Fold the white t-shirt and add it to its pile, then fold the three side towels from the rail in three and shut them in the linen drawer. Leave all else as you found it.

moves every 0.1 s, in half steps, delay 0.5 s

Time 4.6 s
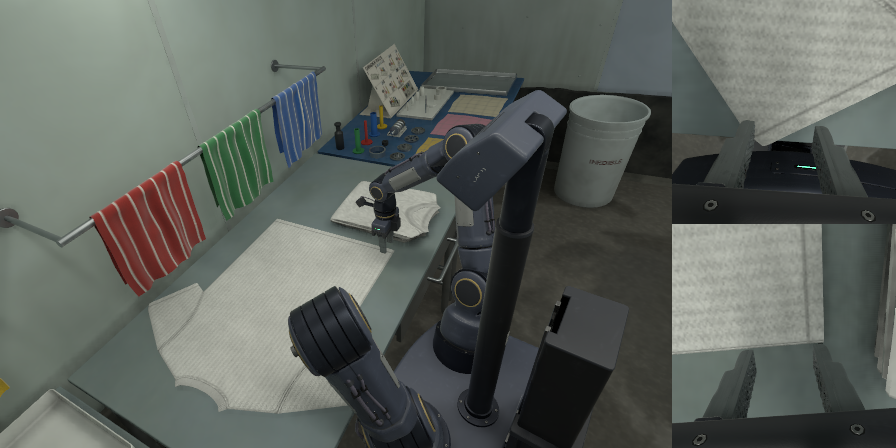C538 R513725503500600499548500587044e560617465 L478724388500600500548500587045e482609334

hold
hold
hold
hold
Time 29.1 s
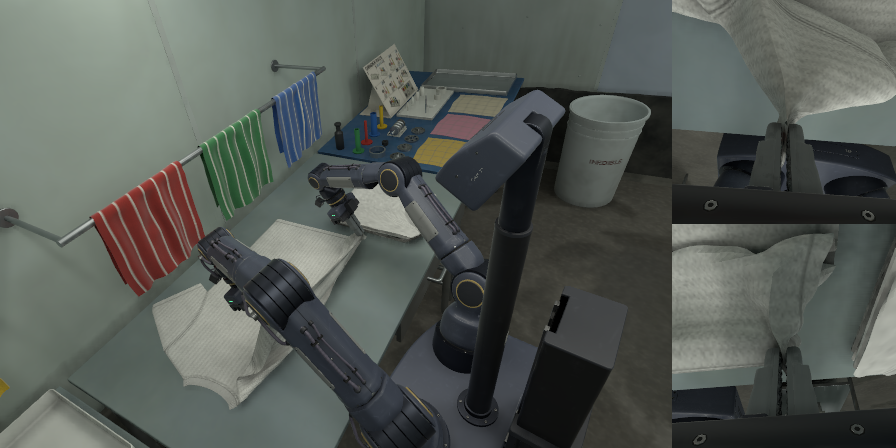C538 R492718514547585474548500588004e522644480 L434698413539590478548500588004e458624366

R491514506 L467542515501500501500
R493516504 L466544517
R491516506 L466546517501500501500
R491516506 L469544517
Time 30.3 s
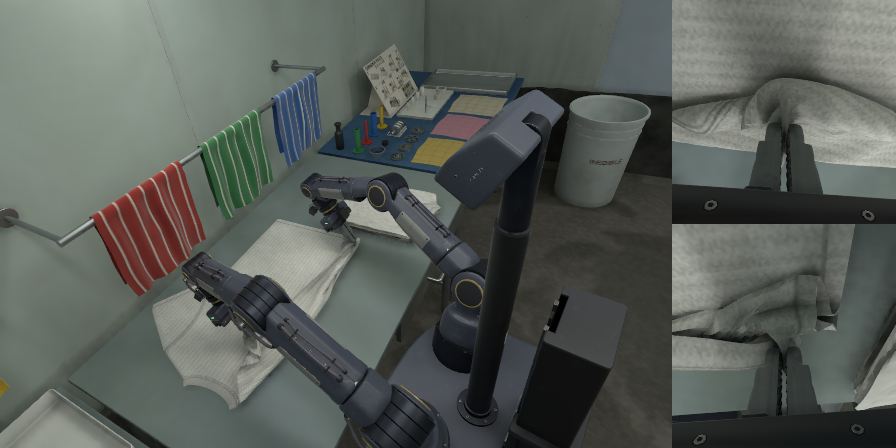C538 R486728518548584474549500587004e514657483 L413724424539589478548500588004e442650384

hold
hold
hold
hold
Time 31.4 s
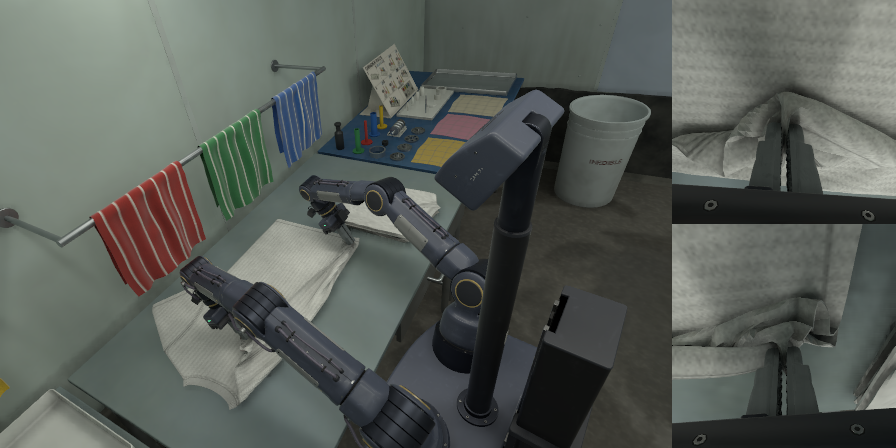C538 R484730519548584474549500587004e512660483 L408730427538590478548501588004e440657387

R509476494504500510500 L531442478504500507500
R510474493506500509500 L530442476504500507500
R510474493506500509500 L531442478504500507500
R510476493506500509500 L533444479504500507500
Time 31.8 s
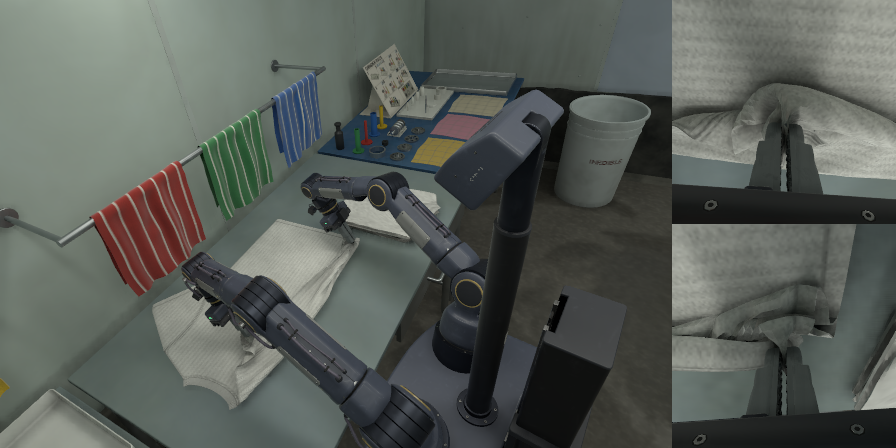C538 R485728518545586476548500588004e514656483 L411724425536591480548500588004e443650384

R513478493504500510500 L537450478504500507500
R517478492506500511500 L540456475504500507500
R520480489506500511500 L544460474504500510500
R520484486506500511500 L548464472504500510500
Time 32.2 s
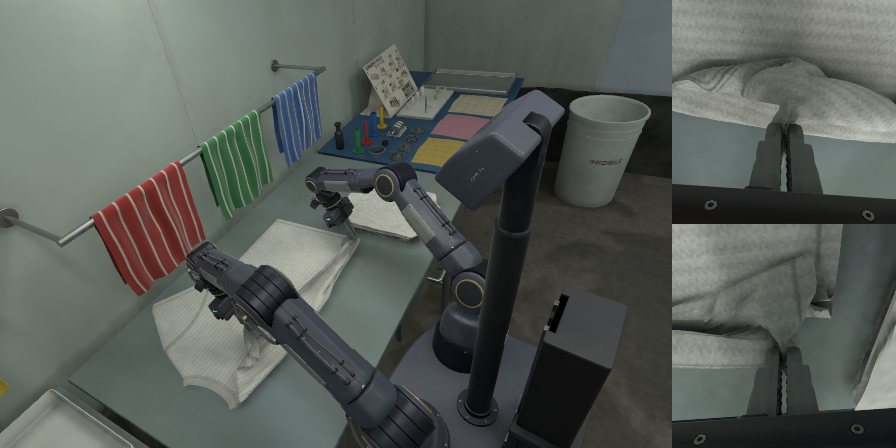C538 R486723517540589478548500588004e519648481 L417713421531594483548500588004e449636376

R521486485506500511500 L551466472506500509500
R523486486506500511500 L553466471506500509500
R526486486507500510500 L554470469506500509500
R526488486508500511500 L551478469504500510500
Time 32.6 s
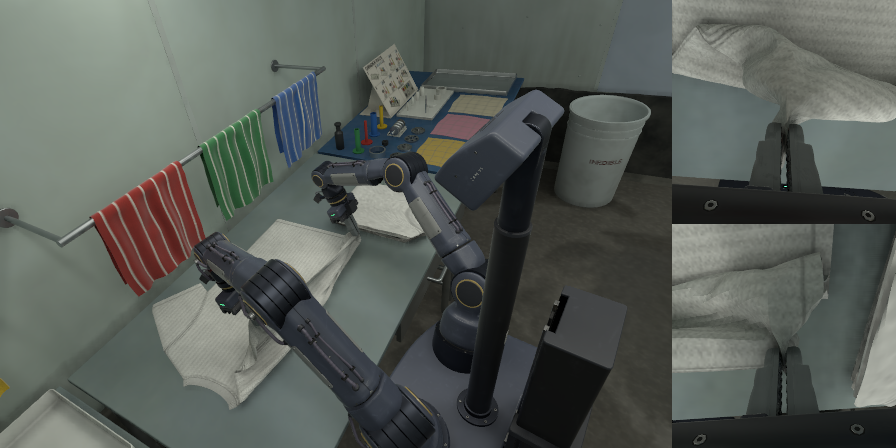C538 R489719516533593482548500588004e526640479 L425703416525596486548500588004e457625367

R526492486507500513500 L551488469504500510500
R526496486507500513500 L551498467506502509500
R526502486508500514500 L553508465506502509500
R526504483510500516500 L554516464507500510500
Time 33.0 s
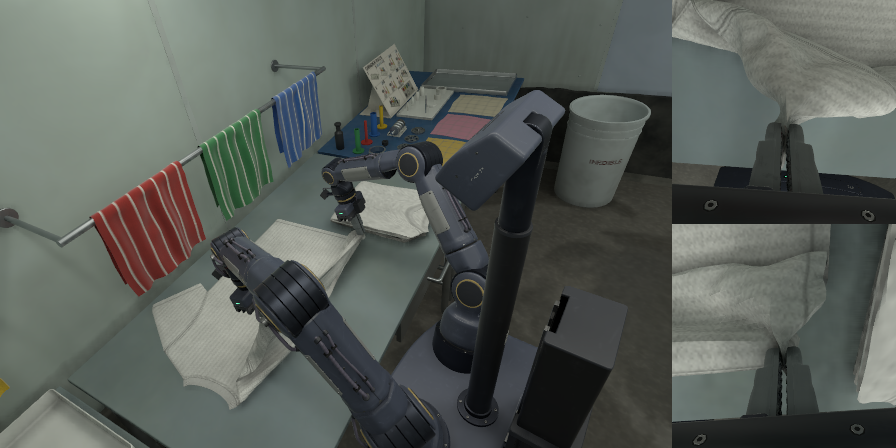C538 R493716514526595485548501588004e534632476 L434697412519598490548500588004e466616356

R526506483507500516500 L554520467506500511500
R526508486507500516500 L554520469506500511500
R524510488508500514500 L554522469504500510500
R523510486507500513500 L551526469504500507500
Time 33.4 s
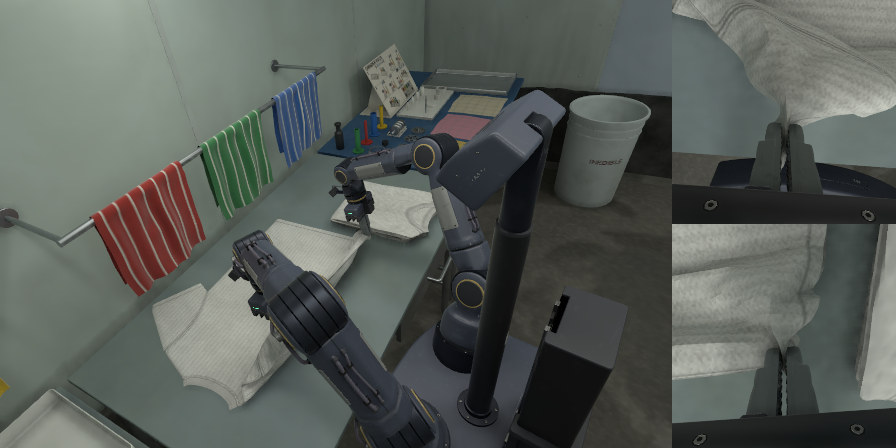C538 R499715511517598491548500588004e543625472 L446694405512599494548500587004e474611344

R521512487506500509500 L547534471503500506500
R520516489503500506500 L546542472503500503500
R518518490 L538546476501500501500
R518520490 L537552478
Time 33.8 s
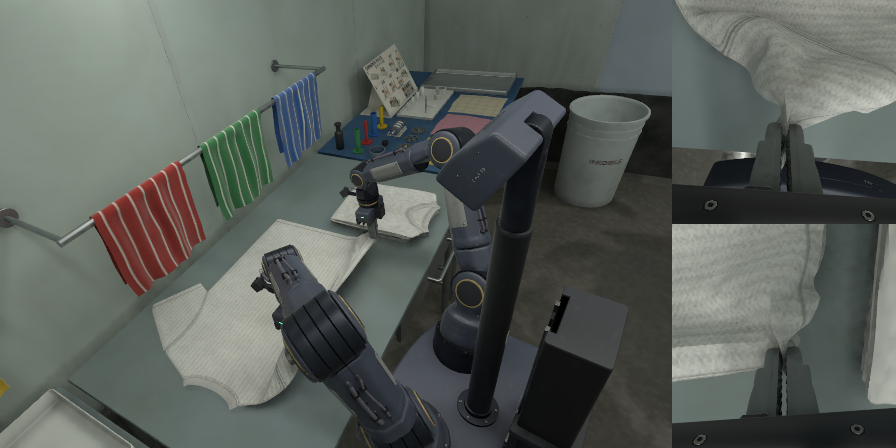C538 R504717508506600496548500588004e552620468 L457699398504600498548500588004e480609333

R517520489 L536554479
R516520490 L537554478
R516518490 L533546479
R513514493 L528538480
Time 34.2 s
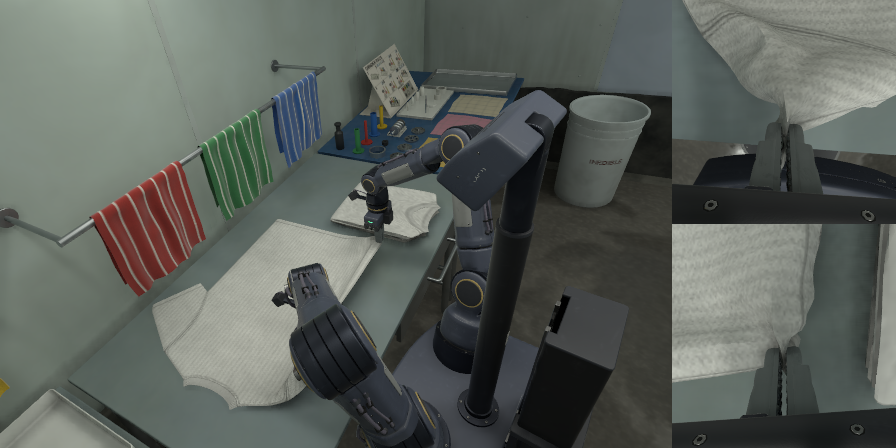C538 R507720506500600500548500588004e557617465 L465705393500600500548500588004e483609327

R510510493 L520528486
R507506496 L511518492
L504508496
L503502497
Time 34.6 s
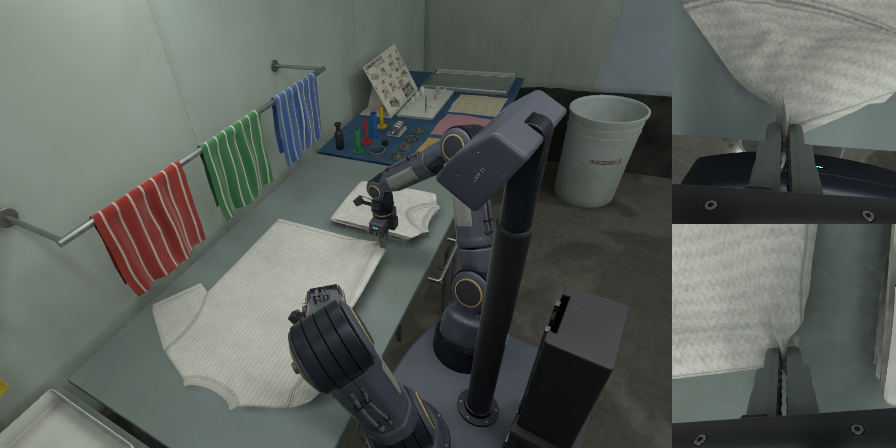C538 R511725504500600499548500588004e558617465 L474718389500600500548500588004e483609329

hold
hold
hold
hold
